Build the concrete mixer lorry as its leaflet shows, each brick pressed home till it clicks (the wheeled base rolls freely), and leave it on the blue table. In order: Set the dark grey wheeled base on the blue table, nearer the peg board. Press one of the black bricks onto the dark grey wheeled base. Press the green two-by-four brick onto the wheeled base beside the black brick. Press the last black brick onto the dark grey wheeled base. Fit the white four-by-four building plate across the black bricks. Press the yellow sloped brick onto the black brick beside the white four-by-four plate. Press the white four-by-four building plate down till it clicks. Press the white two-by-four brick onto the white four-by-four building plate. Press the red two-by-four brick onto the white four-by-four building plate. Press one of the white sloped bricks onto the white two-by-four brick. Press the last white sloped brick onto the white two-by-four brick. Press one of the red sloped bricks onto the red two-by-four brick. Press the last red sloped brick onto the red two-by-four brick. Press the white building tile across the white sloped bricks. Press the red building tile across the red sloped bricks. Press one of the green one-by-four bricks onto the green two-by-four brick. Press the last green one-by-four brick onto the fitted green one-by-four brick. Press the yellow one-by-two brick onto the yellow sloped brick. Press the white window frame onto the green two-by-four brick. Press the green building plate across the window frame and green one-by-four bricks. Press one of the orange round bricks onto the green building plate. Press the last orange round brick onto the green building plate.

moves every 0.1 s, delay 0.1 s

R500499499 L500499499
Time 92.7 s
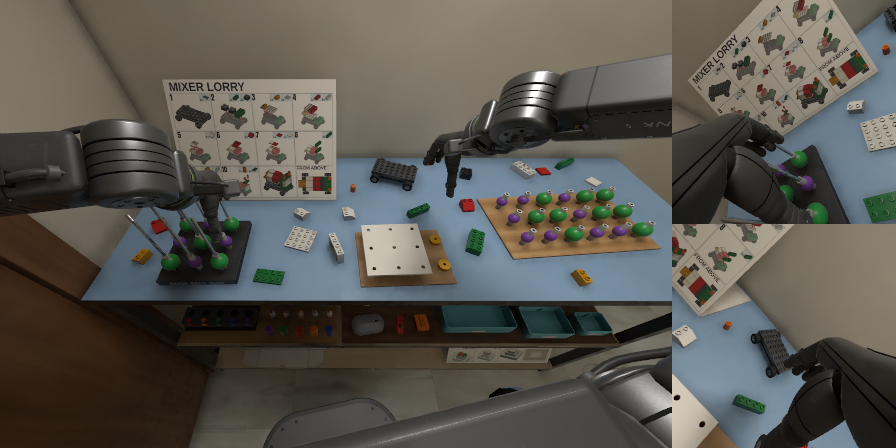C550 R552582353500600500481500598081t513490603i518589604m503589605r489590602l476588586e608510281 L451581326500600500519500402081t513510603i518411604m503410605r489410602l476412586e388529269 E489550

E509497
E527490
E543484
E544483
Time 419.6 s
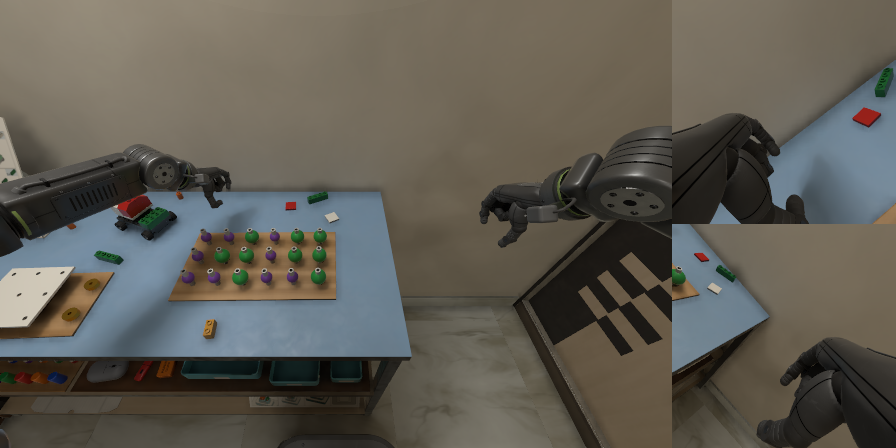C546 R569579326501600500483500598026t513513605i513566605m505537562r492533556l482533550e628551255 L429607380521598506490509401029t513489590i513433591m505463563r492466556l482467550e390552286 E500546

B497519464
B496528448
B496532439
B497532439
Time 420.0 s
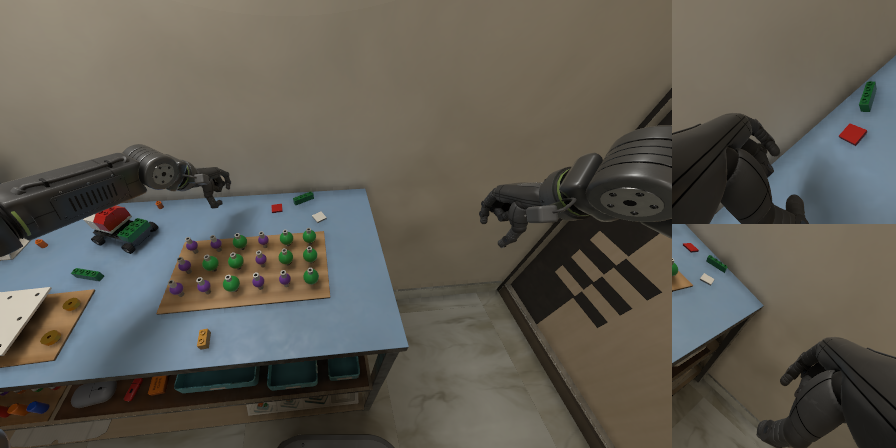C546 R568579326500600500483500598026t513513605i513566605m505537562r492533556l482533550e629551258 L429606380521598506490509401029t513489590i513433591m505463563r492466556l482467550e390552284 E500546

B497528446
B497521459
B498511478
B499506487
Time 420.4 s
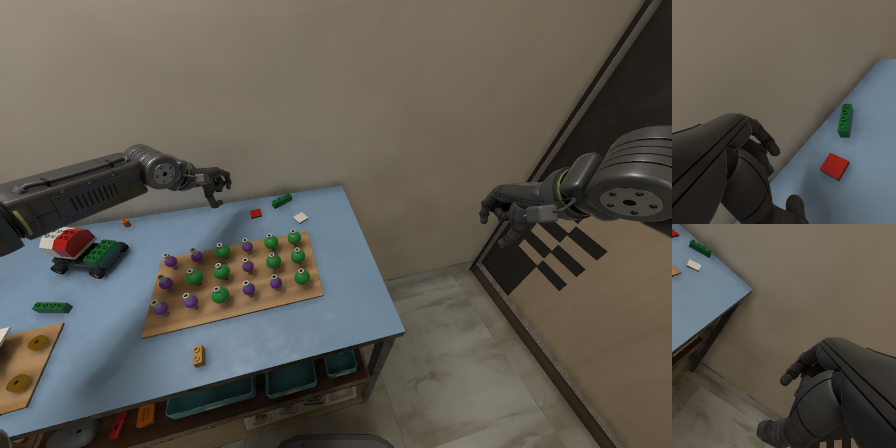C546 R569579327501600500483501598026t513513605i513566605m505537562r492533556l482533550e630551256 L430607381521598506490509401029t513489590i513433591m505463563r492466556l482467550e391552285 E500546

B496510479
B492518461
B490526446
B489530438
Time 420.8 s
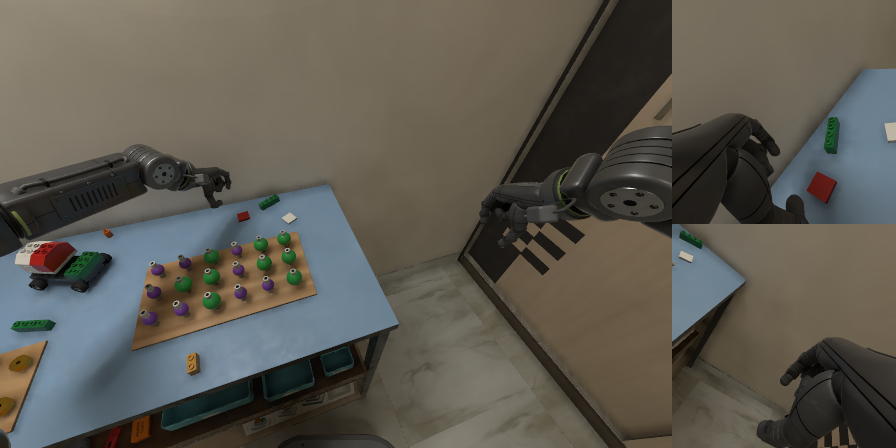C546 R568580326500600499483501598026t513513605i513566605m505537562r492533556l482533550e628551257 L429607380521598506490508401029t513489590i513433591m505463563r492466556l482467550e389552284 E500546

B488530438
B490526446
B493519460
B496510478
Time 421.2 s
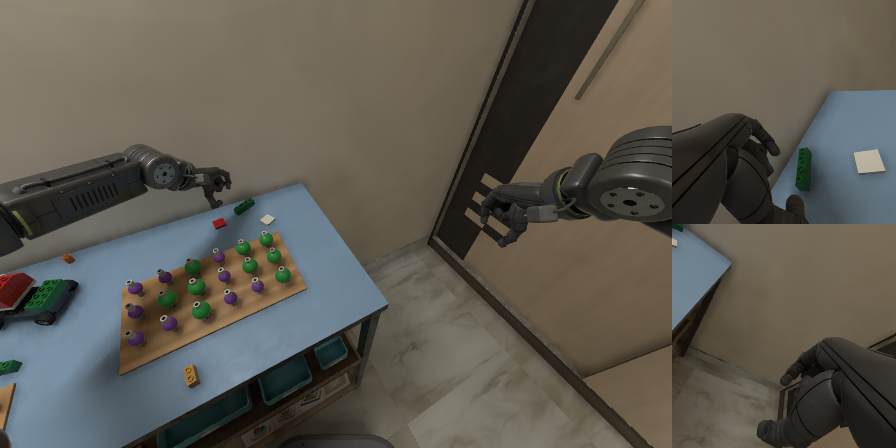C546 R569579327501600500483500598026t513513605i513566605m505537562r492533556l482533550e629551257 L430607381521598507490509401029t513489590i513433591m505463563r492466556l482467550e391552285 E500546

hold
hold
hold
hold
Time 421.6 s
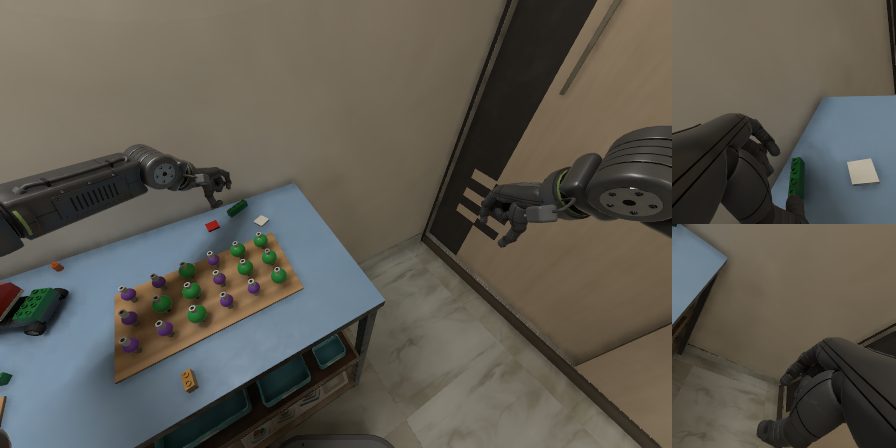C546 R568579327500600500483501598026t513513605i513566605m505537562r492533556l482533550e628551255 L429607381521598506490509401029t513489590i513433591m505463563r492466556l482467550e390552286 E500546

hold
L510508499499507499500
L521516500497515499500
L530524501496521498500
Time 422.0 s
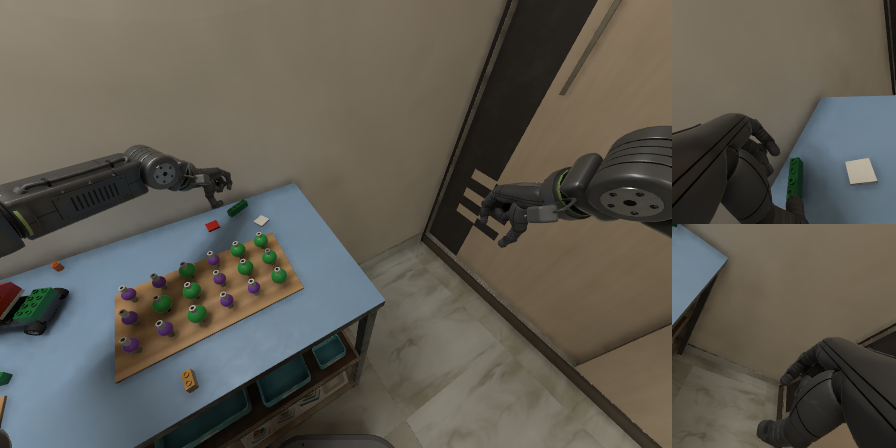C546 R569579327501600500483500598026t513513605i513566605m505537562r492533556l482533550e629551255 L430607380521598506489509401029t513489590i513433591m505463563r492466556l482467550e390552286 E500546

L533526501495523498500
L533526501495523498500
L532525500495523498500
L528522500496520499500
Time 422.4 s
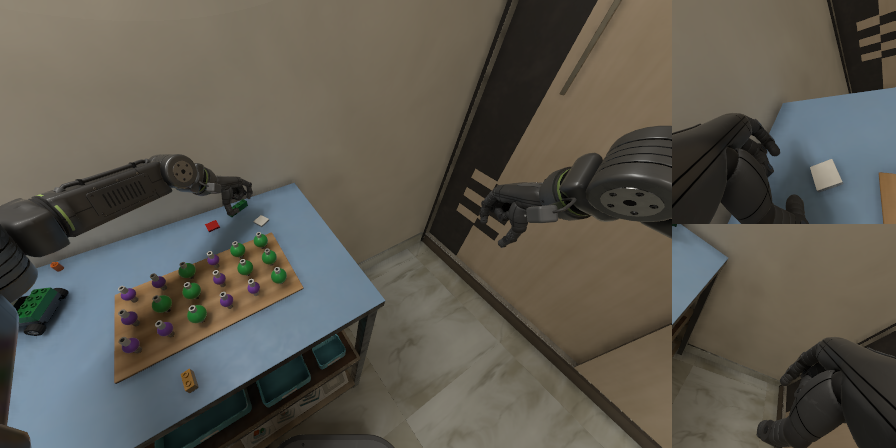C546 R569579326501600500483501598026t513513605i513566605m505537562r492533556l482533550e628551254 L441616381523597494464503407029t513489590i513433591m505463563r492466556l482467550e396558292 E500546

L523518499497516499500
L515511499498510499500
hold
hold
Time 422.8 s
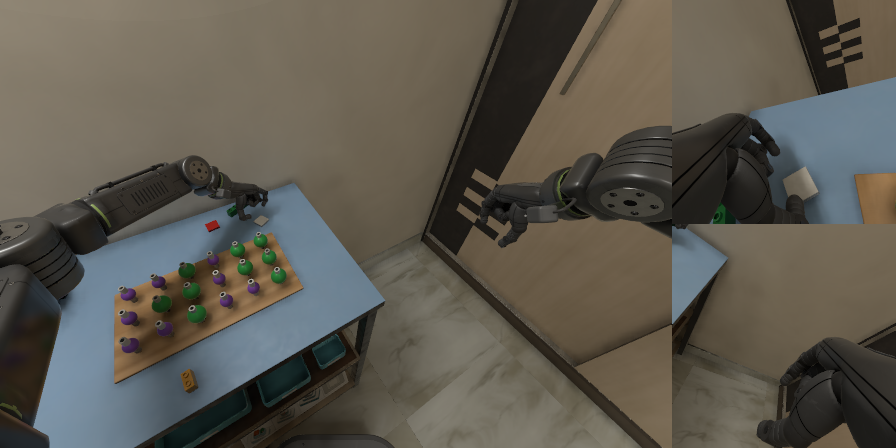C546 R569579326501600500483500598026t513513605i513566605m505537562r492533556l482533550e628551254 L447621381522597487449500414029t513489590i513433591m505463563r492466556l482467550e404564297 E500546

hold
hold
hold
L499508500500500501500
L498516501
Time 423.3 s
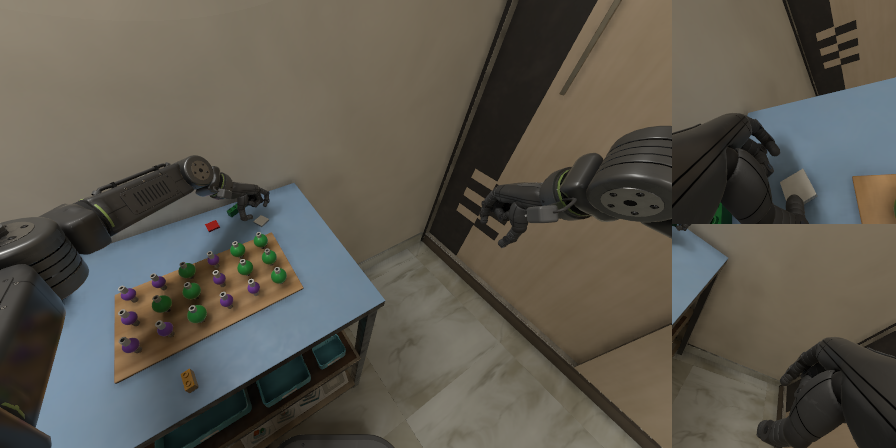C546 R569579326500600500483500598026t513513605i513566605m505537562r492533556l482533550e628551254 L448621381523596486448500415029t513489590i513433591m505463563r492466556l482467550e404565298 E500546

L498523501
L498525500
L499521500
L499516499
